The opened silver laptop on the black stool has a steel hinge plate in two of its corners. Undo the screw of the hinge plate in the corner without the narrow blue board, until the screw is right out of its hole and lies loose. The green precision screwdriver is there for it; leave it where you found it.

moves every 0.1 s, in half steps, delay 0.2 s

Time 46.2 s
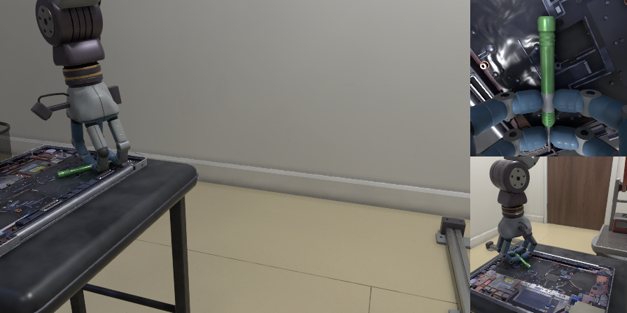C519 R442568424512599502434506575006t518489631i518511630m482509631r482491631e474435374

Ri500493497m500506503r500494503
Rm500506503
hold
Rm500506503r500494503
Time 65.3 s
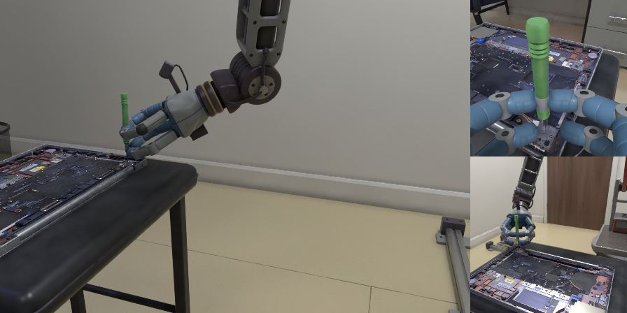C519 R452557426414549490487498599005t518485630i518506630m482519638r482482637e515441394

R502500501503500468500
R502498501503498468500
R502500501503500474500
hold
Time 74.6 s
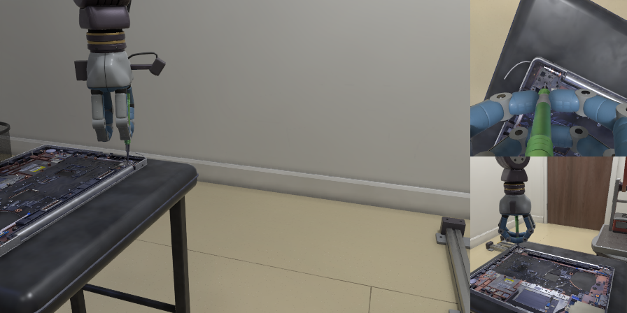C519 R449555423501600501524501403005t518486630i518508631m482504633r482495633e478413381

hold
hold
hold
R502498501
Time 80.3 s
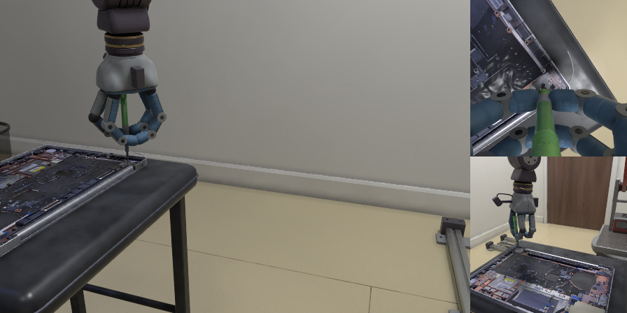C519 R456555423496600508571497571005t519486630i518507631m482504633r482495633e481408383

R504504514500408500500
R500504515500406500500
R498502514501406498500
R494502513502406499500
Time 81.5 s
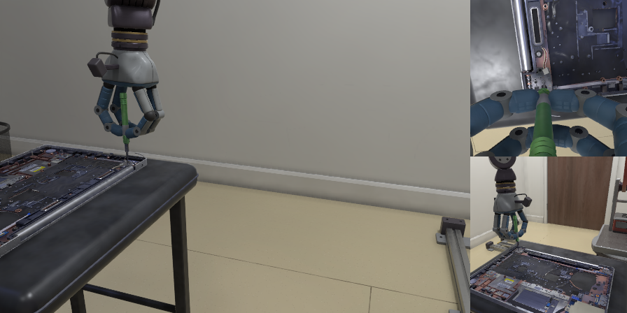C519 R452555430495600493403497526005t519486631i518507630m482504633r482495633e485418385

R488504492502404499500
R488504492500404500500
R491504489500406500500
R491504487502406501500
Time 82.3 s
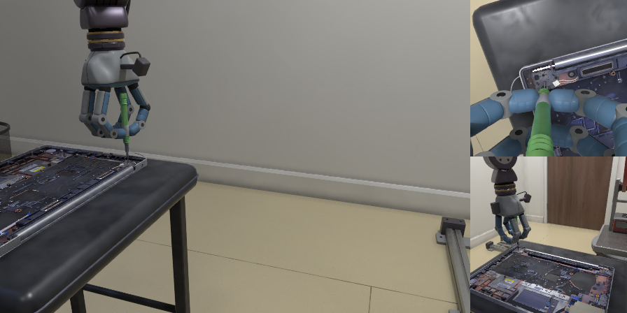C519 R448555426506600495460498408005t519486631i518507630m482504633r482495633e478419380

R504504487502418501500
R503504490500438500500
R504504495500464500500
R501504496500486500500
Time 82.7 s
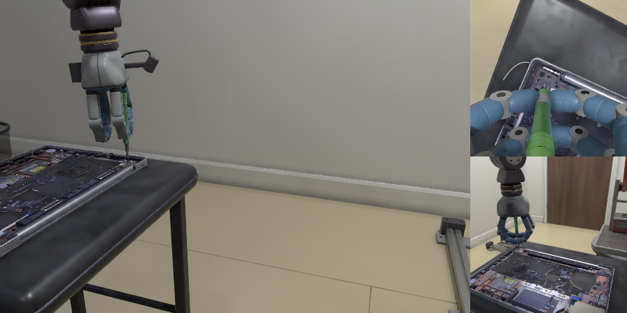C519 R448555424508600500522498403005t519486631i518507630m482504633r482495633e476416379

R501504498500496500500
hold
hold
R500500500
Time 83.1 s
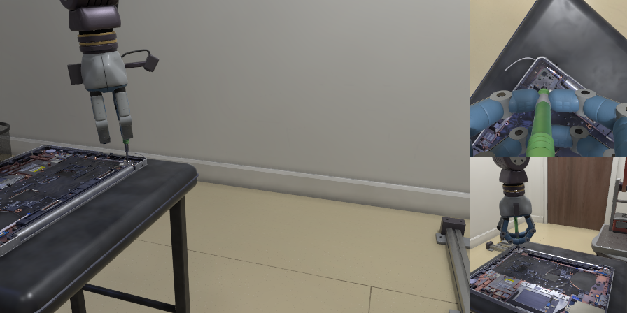C519 R449555423508600500533498406005t519486631i518507630m482504633r482495633e476416379

R500496500
R499494502500518500500
R496494505500540500500
R495496511500570500500
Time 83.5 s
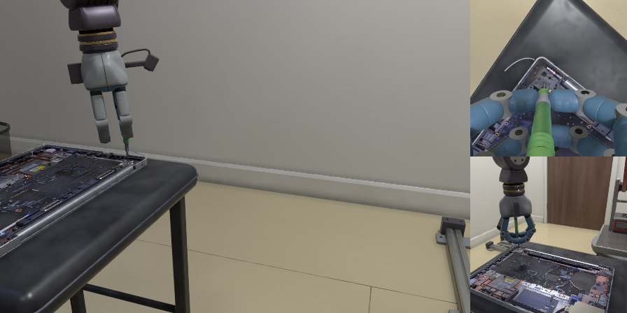C519 R449555423508600500532497405005t519486631i518507630m482504633r482495633e476415379

R498498514500596500500
R499498516500608500500
R503500518498612499500
R508502517498614499500
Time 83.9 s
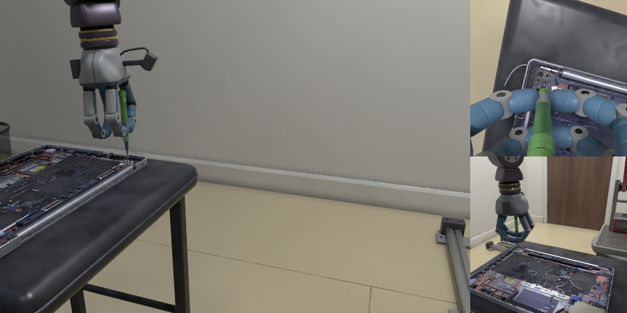C519 R448554426507600496474498403005t519486631i518507630m482504633r482495633e478418380

R510500515500612500500
R511498512500612500500
R516498509500614500500t499514492i501478483
R515500506501612498500
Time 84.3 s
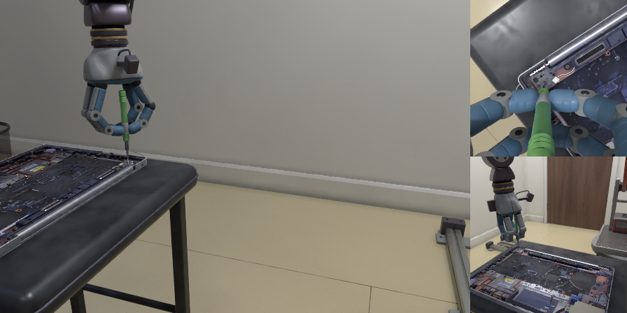C519 R449554429502600492411498455005t519486631i518507630m482504633r482495633e482419383

R516500503499612498500
R519502499498612499500
R518500497500614500500
R515500492500614500500
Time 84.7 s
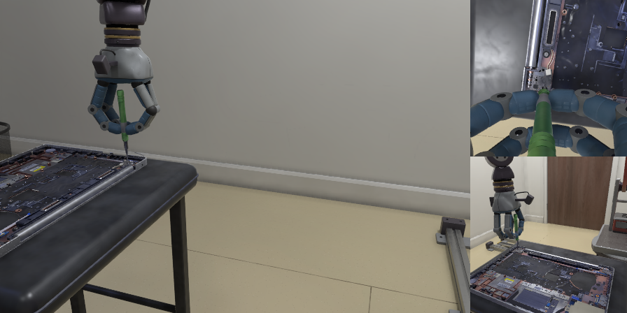C519 R453554430496600493407499538005t518486631i518507631m482504633r482495633e485416385

R514500487500612500500
R510500486501610498500
R506498485499610498500
R504500485498604499500
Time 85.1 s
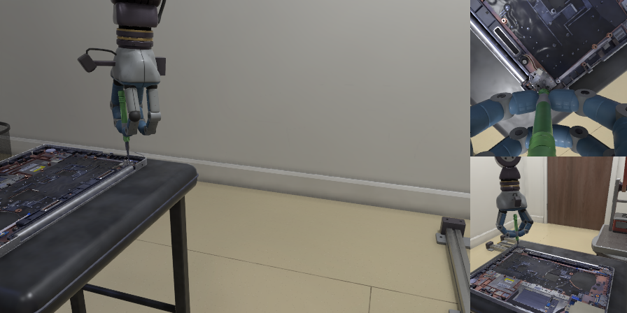C519 R456554428492600499467499594005t518486631i518507631m482504633r482495633e485411386

R500500485500598500500
R496500484501596498500
R496500486501594498500
R493500488501594498500
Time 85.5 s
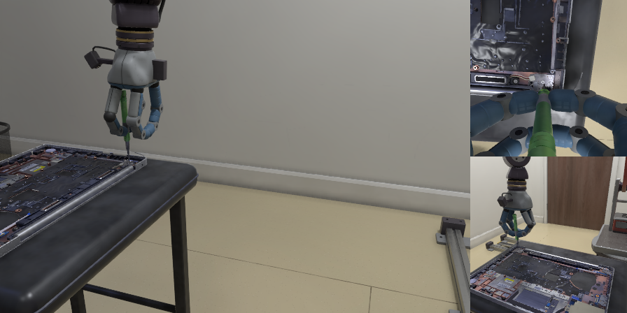C519 R456554425494600504542499591005t518486631i518507631m482504633r482495633e483408384

R491500487500594500500
R491500489500594500500
R488500492500598500500
R485500494501600498500
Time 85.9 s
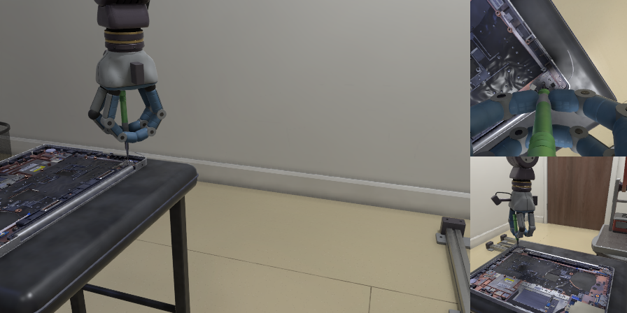C519 R455554422498600507591498542005t518486631i518507631m482504633r482495633e479407382

R484500497501596498500
R488500499500580500500
R491500502500558500500
R496500501500530500500
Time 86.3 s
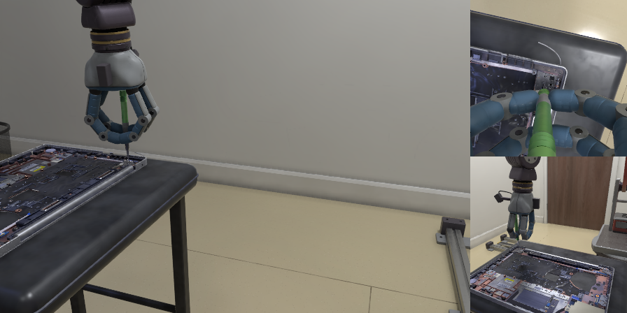C519 R452554421504600506596498473005t518486631i518507631m482504633r482495633e476409380

hold
hold
hold
R498500501
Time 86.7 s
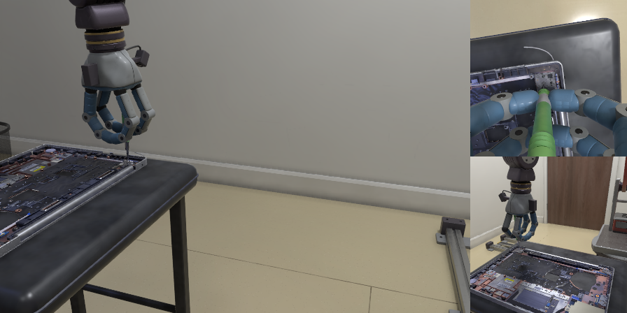C519 R451554421505600506589498455005t518486631i518507631m482504633r482495633e476410379

hold
R500502500
R500506500
R500508500500498500500
R504506499500482500500
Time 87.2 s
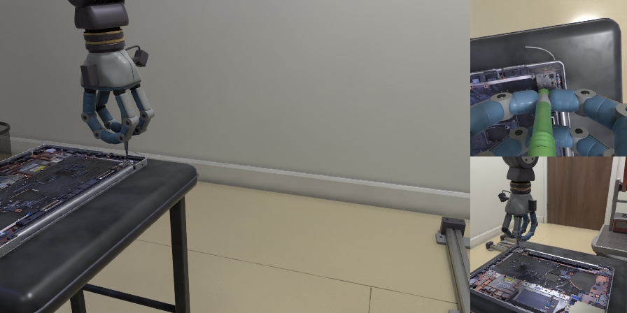C519 R451554421505600506589498455005t518486631i518507631m482504633r482495633e476411379

R507502498502460501500
R511504499502434501500
R515504500500414500500
R516502503500406500500
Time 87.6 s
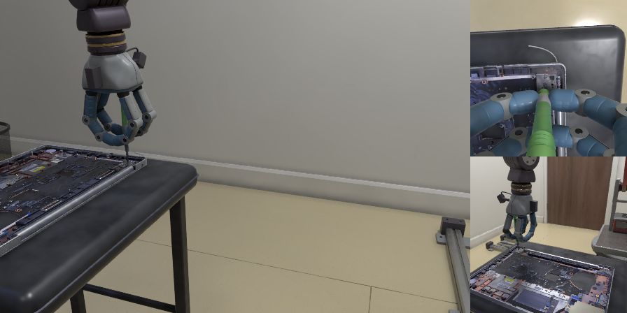C519 R452555421504600507597498474005t518486631i518507631m482504633r482495633e477410380

R515502506500406500500
R514502508500406500500
R512502510500408500500
R509502511500408500500
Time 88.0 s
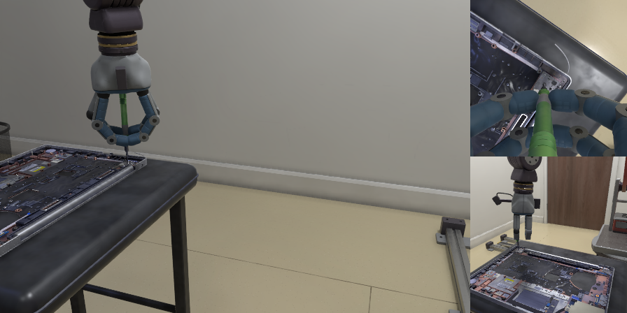C519 R455555422498600508591498541005t518486631i518507631m482504633r482495633e480408382

R509502513500410500500
R506502514500408500500
R502502515500406500500
R500502515500406500500
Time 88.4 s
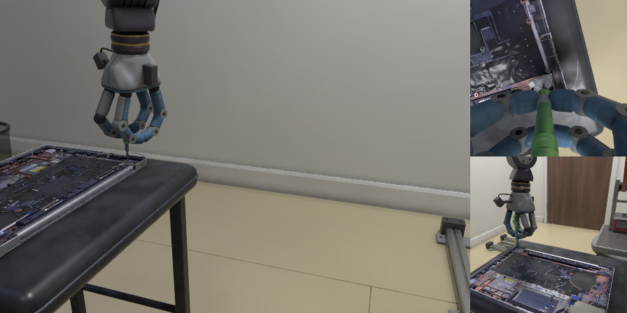C519 R456555424494600505544498590005t518486631i518507631m482504633r482495633e483409384

R496502515500406500500
R494502515500404500500
R492502512500404500500
R491502510502406501500
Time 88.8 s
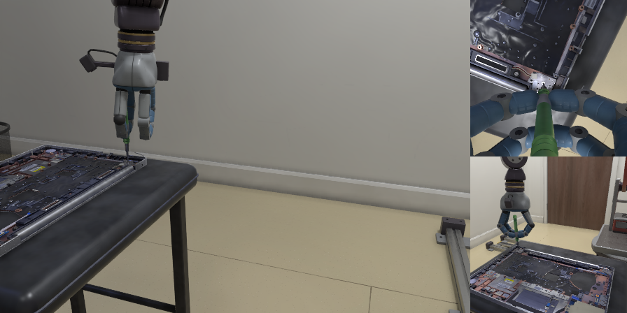C519 R456555428492600499475499597005t518486631i518507631m482504633r482495633e486412386

R487502509502406501500
R486502506500404500500
R486502504500404500500
R485502500502406501500
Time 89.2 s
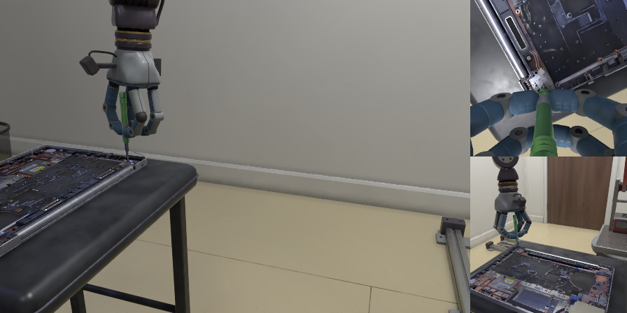C519 R454555430494600494418498557005t518486631i518507631m482504633r482495633e485417385

R484502497502406501500
R485502496502404501500
R487502494502404501500
R488502490502406499500
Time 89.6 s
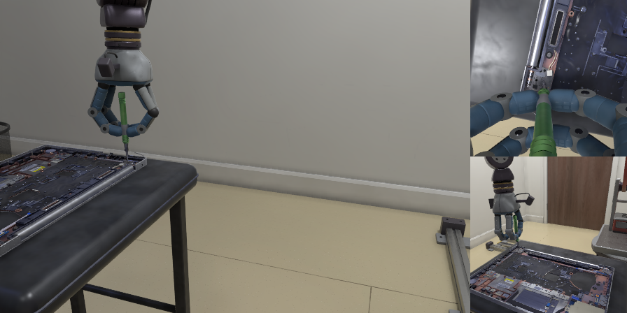C519 R451555430499600492401498490005t518486631i518507631m482504633r482495633e483420384

R489502488502406499500
R491502487500404500500
R494502486500404500500
R496502484502406501500
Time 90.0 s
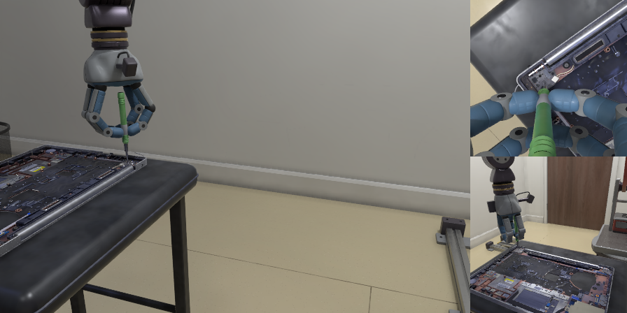C519 R448555428504600493431498428005t518486631i518507631m482504633r482495633e480420381

R498502485502406501500
R502502486500404500500
R504504487500406500500
R506504487502422501500
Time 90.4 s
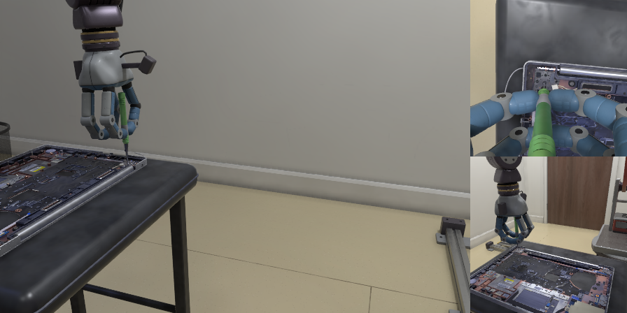C519 R448555425507600498495498400005t518486631i518507631m482504633r482495633e477417379

R505502491502442501500
R504502495500466500500
R502504499500486500500
hold
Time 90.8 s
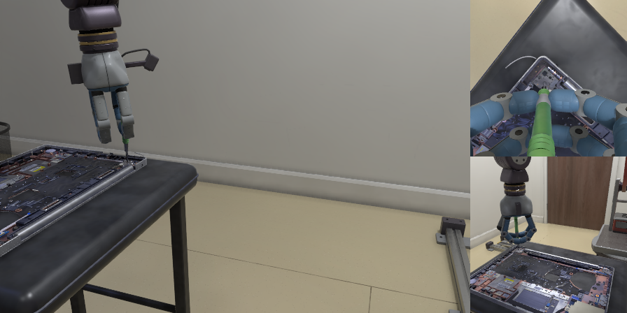C519 R449555423508600502545498411005t518486631i518507631m482504633r482495633e476414379

hold
R501498498
R500494500500504500500
R497494503500524500500
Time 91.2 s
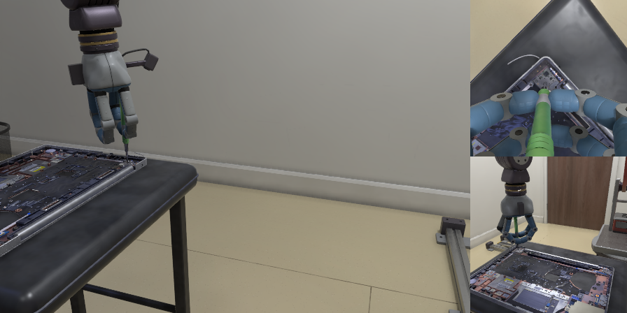C519 R449555423508600502548498413005t518486631i518507631m482504633r482495633e476414379

R496494507500548500500
R495496511500576500500
R494500515498596499500
R497502516498606499500
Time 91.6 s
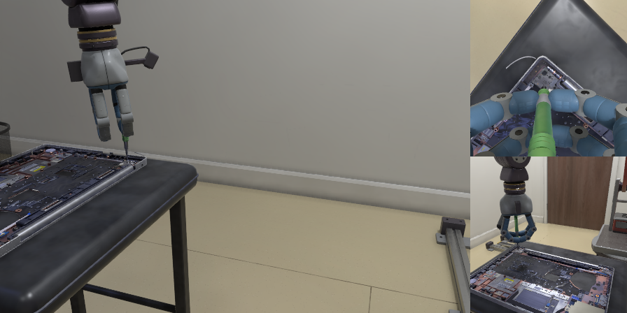C519 R448554424508600500525498403005t518486631i518507631m482504633r482495633e476415379

R501500517500608500500
R504498516500608500500
R506500514500608500500
R511500514500608500500
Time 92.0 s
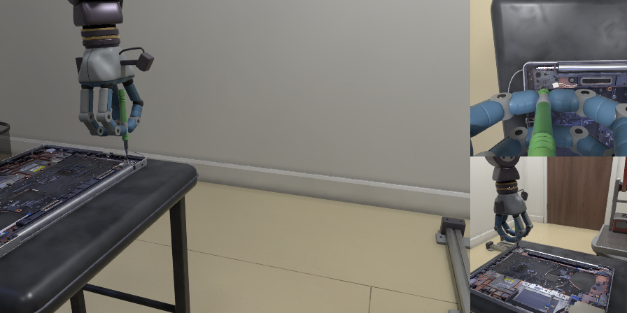C519 R448554427506600494448498414005t518486631i518507631m482504633r482495633e479419381

R513500512498608501500
R516498511498608501500
R515500504500606500500
R516500501501606498500
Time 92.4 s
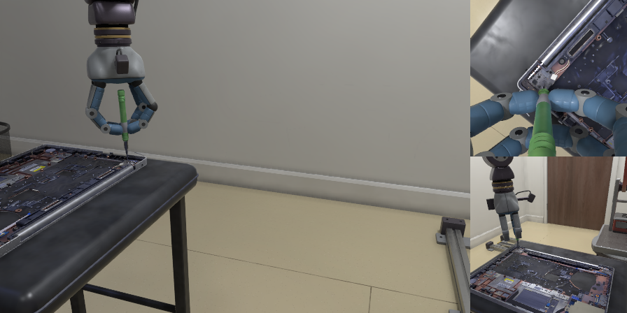C519 R450554430500600492402498479005t518486631i518507631m482504633r482495633e483418384

R517500499498608499500
R516498496498608499500
R515500492500608500500
R514500489500608500500
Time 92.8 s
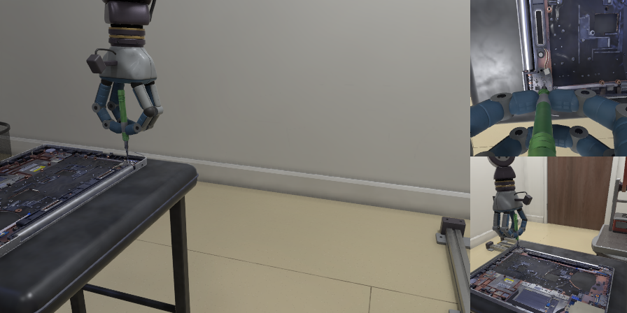C519 R454554430494600494417498556005t518486631i518507631m482504633r482495633e485414386

R512500489498608499500
R508500486498606499500
R505500483500604500500
R501500484500600500500
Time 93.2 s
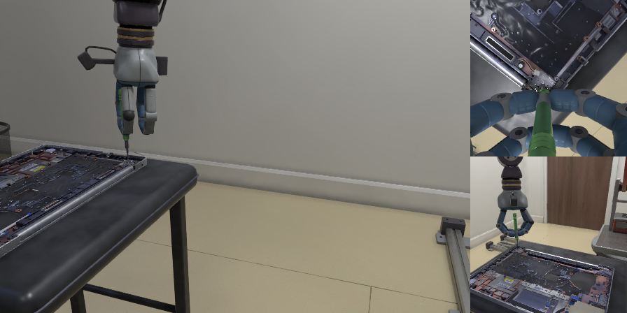C519 R456554427492600500483499599005t518486631i518507631m482504633r482495633e485410386

R498500485500596500500
R496500486499594498500
R493500488499592498500
R491500489500592500500
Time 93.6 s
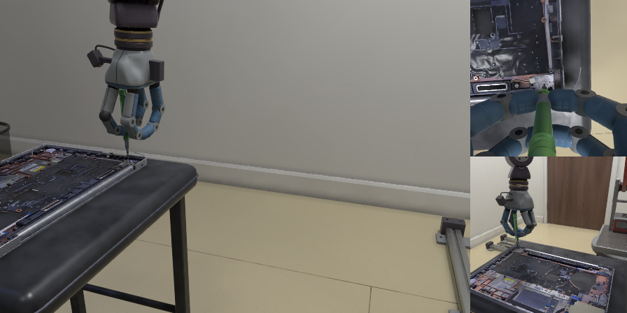C519 R456554424494600505554499584005t518486631i518507631m482504633r482495633e482407384

R490500491500592500500
R488500492500594500500
R486500492500598500500
R485500496500600500500
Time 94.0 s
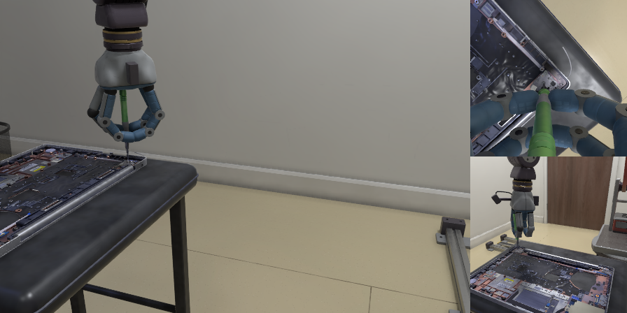C519 R454554422499600507595498531005t518486631i518507631m482504633r482495633e479407381

R488500499500586500500
R489500501498566499500
R493500502498540499500
hold
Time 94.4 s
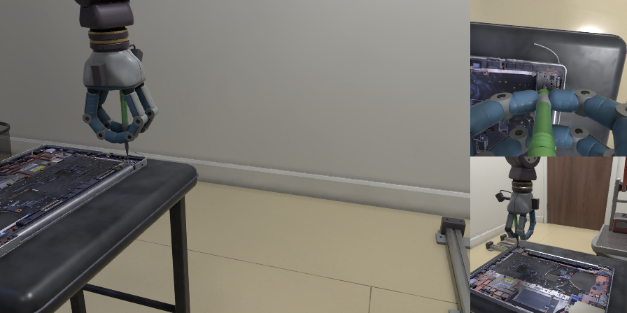C519 R452554421504600507594498465005t518486631i518507631m482504633r482495633e476409379

hold
hold
R499502498502500499500
hold
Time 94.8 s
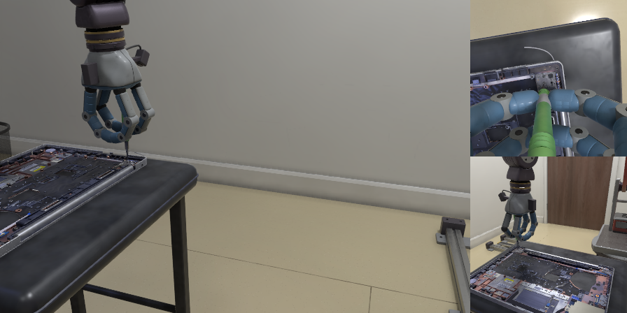C519 R451554421505600505589498454005t518486631i518507631m482504633r482495633e476410379

hold
R500504500
R500508500500496500500
R504508499500480500500
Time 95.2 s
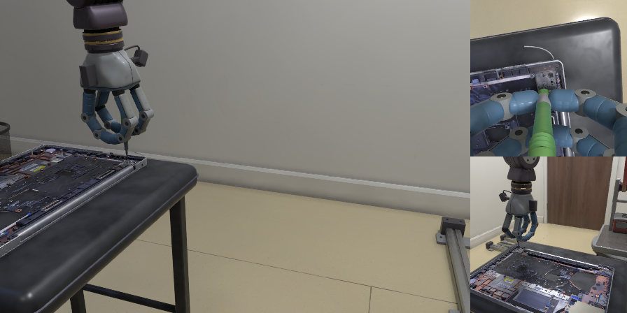C519 R451554421506600506589498454005t518486631i518507631m482504633r482495633e476410379

R506504500500460500500
R511504499500436500500
R514502502500416500500
R516502503500406500500
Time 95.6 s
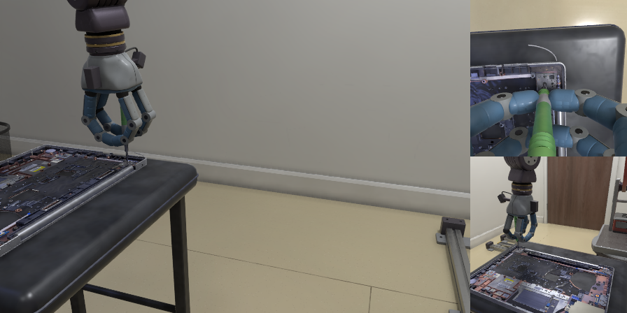C519 R452555421504600508596498474005t518486631i518507631m482504633r482495633e476410379

R515504504500404500500
R514502508500406500500
R511502512498408499500
R509504511498408499500
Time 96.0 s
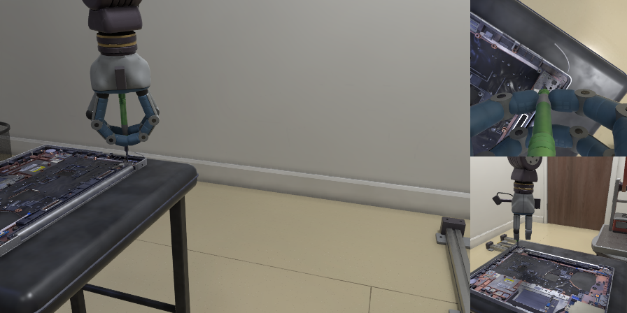C519 R454555422498600509591498541005t518486631i518507631m482504633r482495633e480408382

R507502512500410500500
R504502514500408500500
R502504515500406500500
R500502515500406500500
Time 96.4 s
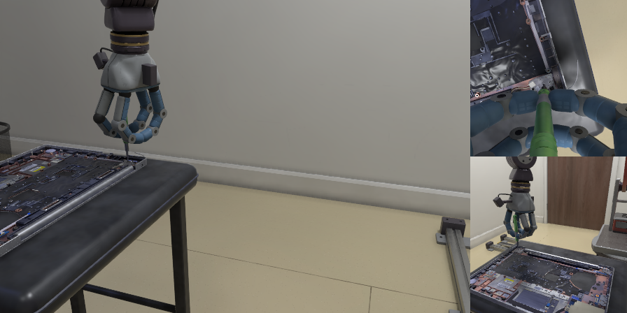C519 R456555425494600505545498589005t518486631i518507631m482504633r482495633e483409384

R498502514500406500500
R494502515500404500500
R492502512502404501500
R491502510502406501500
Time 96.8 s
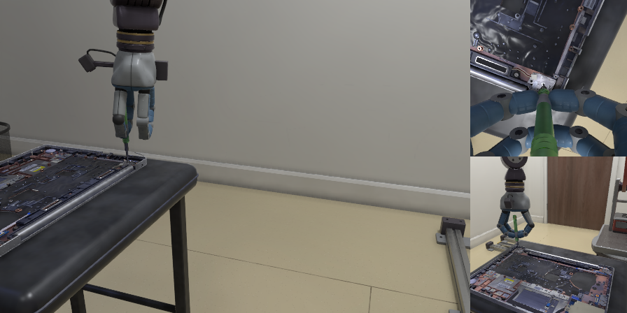C519 R456555428492600500476498597005t518486631i518507631m482504633r482495633e485412386

R487502509501406498500
R486502506501406498500
R484502504500404500500
R484502499502404501500
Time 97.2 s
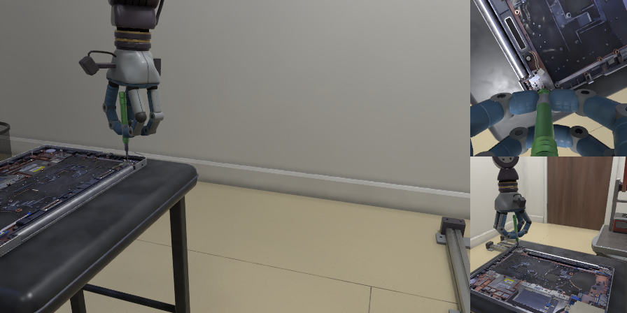C519 R453555430495600495419499558005t518486631i518507631m482504633r482495633e485416385

R484502497502406501500
R487502496500406500500
R487502494501404498500
R486502490502404501500
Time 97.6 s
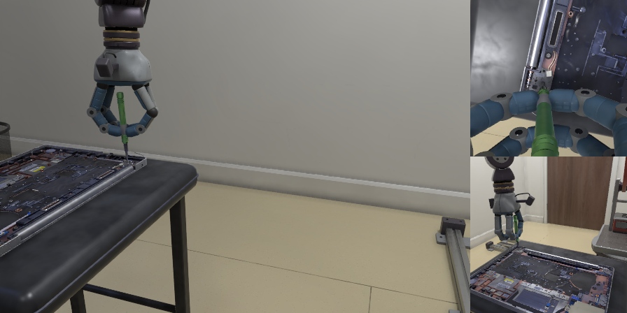C519 R450555430499600492400498491005t518486631i518507631m482504633r482495633e483420383

R489502488502406501500
R493502488502406501500
R494502486500406500500
R494502486501406498500
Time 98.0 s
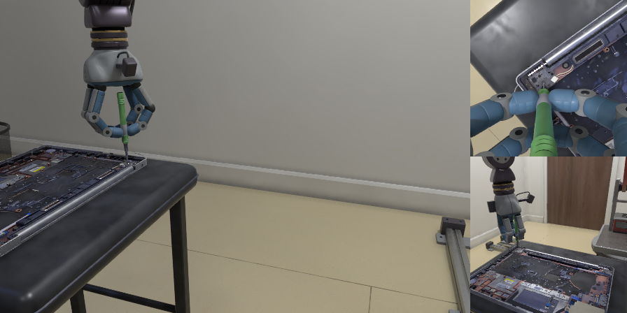C519 R448555428504600493430498428005t518486631i518507631m482504633r482495633e479420381

R498504485502404499500
R503502484502404501500
R504504485500406500500
R505504489500422500500
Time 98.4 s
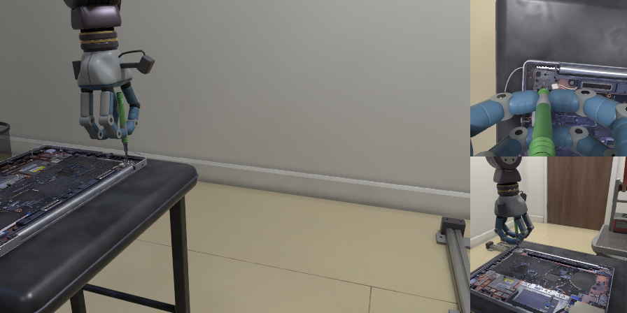C519 R448555425508600498495499400005t518486631i518507631m482504633r482495633e476417379

R505502491500442500500
R504504495500466500500
hold
hold
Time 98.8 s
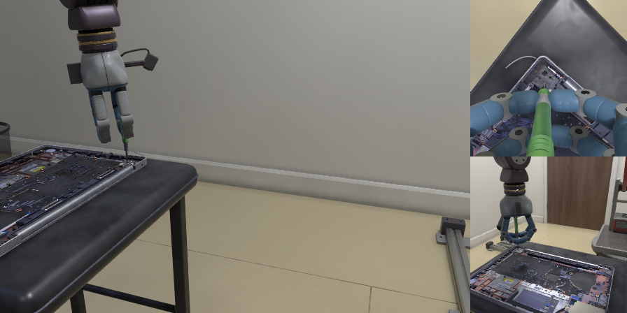C519 R448555423508600502545498411005t518486631i518507631m482504633r482495633e475414379

R500498500
R500494500500504500500
R499494502500522500500
R496494505500546500500
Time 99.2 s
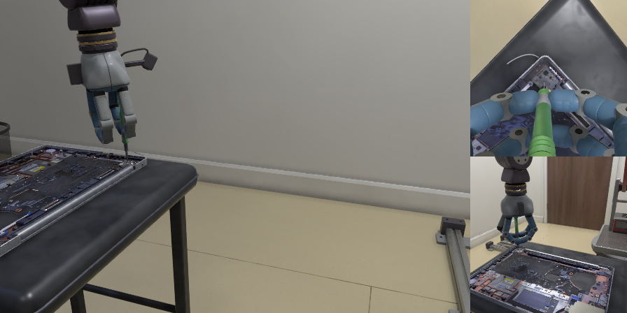C519 R448555423508600502547498412005t518486631i518507631m482504633r482495633e475414379

R495496511499576502500
R496500515499598502500
R497500518500606500500
R499500516500606500500
